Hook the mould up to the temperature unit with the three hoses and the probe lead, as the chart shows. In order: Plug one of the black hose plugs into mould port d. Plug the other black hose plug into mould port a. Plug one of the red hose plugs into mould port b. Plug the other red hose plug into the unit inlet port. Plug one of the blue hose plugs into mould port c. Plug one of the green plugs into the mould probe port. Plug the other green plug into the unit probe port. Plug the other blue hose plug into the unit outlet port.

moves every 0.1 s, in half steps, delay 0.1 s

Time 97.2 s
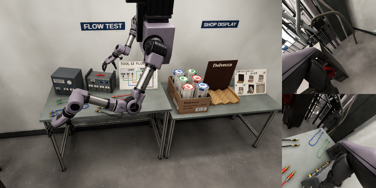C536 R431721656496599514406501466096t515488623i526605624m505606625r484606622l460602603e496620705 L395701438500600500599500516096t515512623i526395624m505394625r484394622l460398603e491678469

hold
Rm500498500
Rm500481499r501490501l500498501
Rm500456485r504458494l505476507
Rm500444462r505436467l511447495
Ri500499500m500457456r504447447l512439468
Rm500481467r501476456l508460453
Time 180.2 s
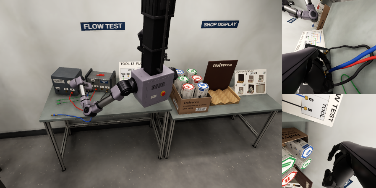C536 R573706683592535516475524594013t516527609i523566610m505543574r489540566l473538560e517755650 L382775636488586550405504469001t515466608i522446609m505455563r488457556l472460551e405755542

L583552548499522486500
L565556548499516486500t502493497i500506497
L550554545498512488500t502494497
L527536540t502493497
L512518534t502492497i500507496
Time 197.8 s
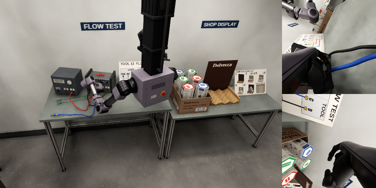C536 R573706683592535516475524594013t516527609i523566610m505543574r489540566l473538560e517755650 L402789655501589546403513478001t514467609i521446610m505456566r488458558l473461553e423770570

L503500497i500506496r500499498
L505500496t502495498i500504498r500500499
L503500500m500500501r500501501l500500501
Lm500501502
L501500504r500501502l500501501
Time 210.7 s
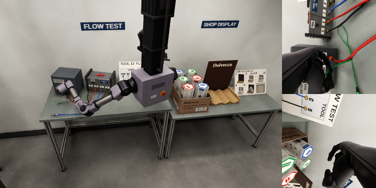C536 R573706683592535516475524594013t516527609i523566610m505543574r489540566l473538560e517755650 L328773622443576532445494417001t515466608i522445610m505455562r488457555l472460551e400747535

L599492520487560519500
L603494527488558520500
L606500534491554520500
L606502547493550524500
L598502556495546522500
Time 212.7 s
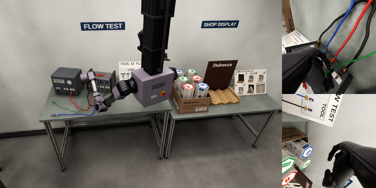C536 R573706683592535516475524594013t516527609i523566610m505543574r489540566l473538560e517755650 L379771658458560568413452489001t515466608i522445610m505455562r488457555l472460551e421768571

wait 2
L500502503494500499500
L498504504487500500500
L498504507486498501500t502494498i499508495
L499504508487498503500
L501502507491498502500
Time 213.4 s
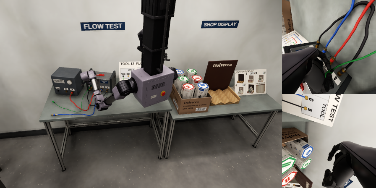C536 R573706683592535516475524594013t516527609i523566610m505543574r489540566l473538560e517755650 L379772659458565563413452492001t515466608i522445610m505455562r488457555l472460551e422767576

L502500506
L502500506
L501500507
L501498507
L499498506
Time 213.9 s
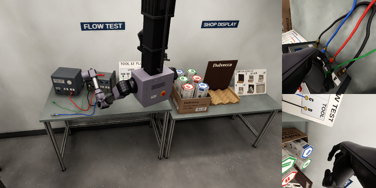C536 R573706683592535516475524594013t516527609i523566610m505543574r489540566l473538560e517755650 L379773661457567561413451493001t515467608i522445610m505455562r488457555l472460551e424766581

L500500503
hold
hold
L504496502
L505494503
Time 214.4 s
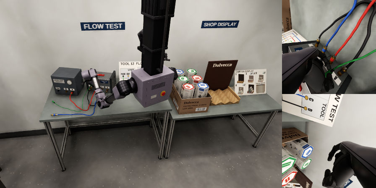C536 R573706683592535516475524594013t516527609i523566610m505543574r489540566l473538560e517755650 L379773661457567561413451493001t515467608i522445610m505455562r488457555l472460551e424766581

L505492503
L504494505
L504496505
L501498504500500500500
L501498504
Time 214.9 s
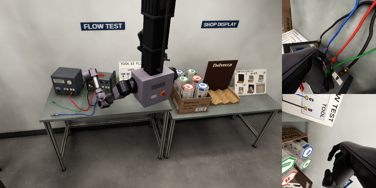C536 R573706683592535516475524594013t516527609i523566610m505543574r489540566l473538560e517755650 L380771662457567560413450493002t515467608i522445610m505455562r488457555l472460551e425766582

hold
hold
hold
Lt502486494i499514490m500500502r500501502l500500501
Lt504476487i498522482
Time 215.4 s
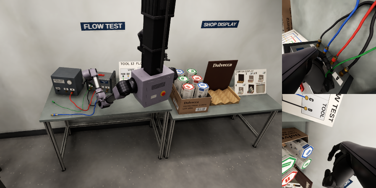C536 R573706683592535516475524594013t516527609i523566610m505543574r489540566l473538560e517755650 L381771662457567560413450493002t516467608i522445610m505455562r488457555l472460551e425766583

Lt505470481i498526476r500500501
L499498506m500500499
L500498513t506470480i498527475r500499499l500500499
L505498519
L506498523
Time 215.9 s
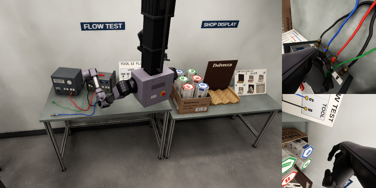C536 R573706683592535516475524594013t516527609i523566610m505543574r489540566l473538560e517755650 L380771662457567560413450493001t514466608i522445610m505455563r488457557l472460552e425765583

L506498523
L506496526
L506496529
L505496525
hold
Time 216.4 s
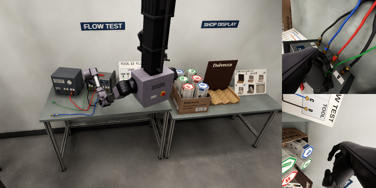C536 R573706683592535516475524594013t516527609i523566610m505543574r489540566l473538560e517755650 L381771664456568559414450493001t515466608i522444610m505455563r488457556l472460551e426765587

hold
Li498528476
L505496519
L503498510
L500500500
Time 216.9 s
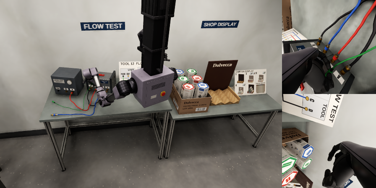C536 R573707683592535516475524594013t516527609i523566610m505543574r489540566l473538560e517755650 L381771665456568559414450493001t515466608i522444610m505455563r488457556l472460551e427764587

L499502496
L496504493
L499504493
hold
Li498529473
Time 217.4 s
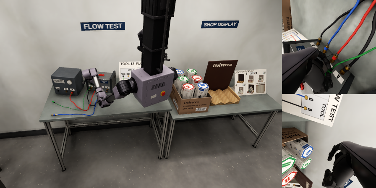C536 R573706683592535516475524594013t516527609i523566610m505543574r489540566l473538560e517755650 L380771664457567561413450493000t513464608i522444611m505455563r488457556l472460551e425765584

hold
L501502494t506478486i498523481
L500500497t502492496i499509495
L499500498t500501500i500499500
L498500501
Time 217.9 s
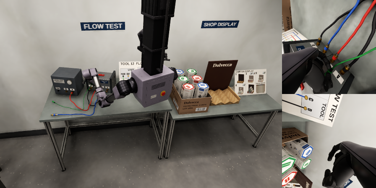C536 R573706683592535516475524594013t516527609i523566610m505543574r489540566l473538560e517755650 L380771664457567561413451493000t513464608i522444611m505455563r488457556l472460551e425765584

Lt500501500
Lt500502500i500499500
L500498497t500504500i500497500
L509484485t501508500i501492499m500501503r500501503l500501502
L517468470t502508500i501490498m500501507r500501505l500501504
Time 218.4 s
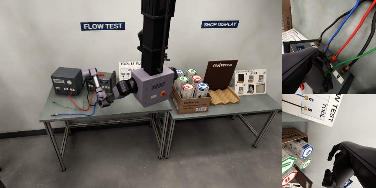C536 R573706683592535516475524594013t516527609i523566610m505543574r489540566l473538560e517755650 L380771664457567560413450493004t513468608i522441611m505455563r488457556l472460551e425765585

L516454450504500499500t502505501i501494499m500502507r500501505l500501504
L508446434506500498500t501501500m500500506r500501505l500501505
L500438422506500498500i500501500m500500505r500501504l500501504
L499434420r500502504l500501504
L501434426499502498500
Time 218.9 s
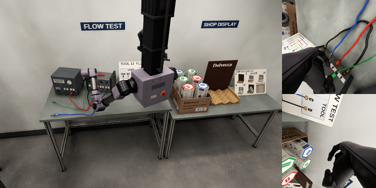C536 R573706683592535516475524594013t516527609i523566610m505543574r489540566l473538560e517755650 L383757648456565563413451491013t515473608i523433610m505457572r489459564l473462558e416764569

L503444438494502499500
L503454451494502499500r500500501
L504468463496500498500
L502482480
L501494494
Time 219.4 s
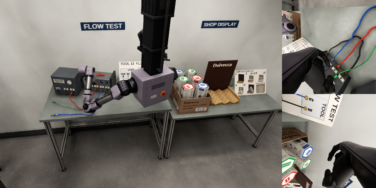C536 R573706683592535516475524594013t516527609i523566610m505543574r489540566l473538560e517755650 L384745634457567560413450493012t515473608i523434610m505457574r489460566l473462559e402751549

hold
hold
hold
B500500503
B500500508
B500500515
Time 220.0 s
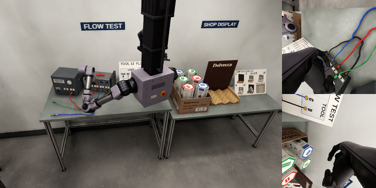C536 R573706683592535516474524594013t516527609i523566610m505543574r489540566l473538560e517755650 L384744634457567560413451493012t515473608i523434610m505457574r489460566l473462559e401750548

B500499521
B500499527
B501499532
B501499538
L499500498498500501500 B500499544
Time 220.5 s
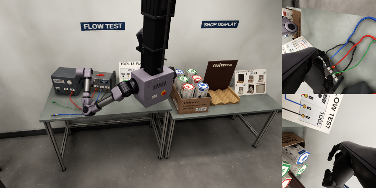C536 R563706687591535524467524591013t516527609i523566610m505543574r489540566l473538560e510755649 L379744622452567557414451485012t515473608i523434610m505457574r489460566l473462559e403750537

B500499550
B501499554
B501498559
B501498564
L500500500 B500498567
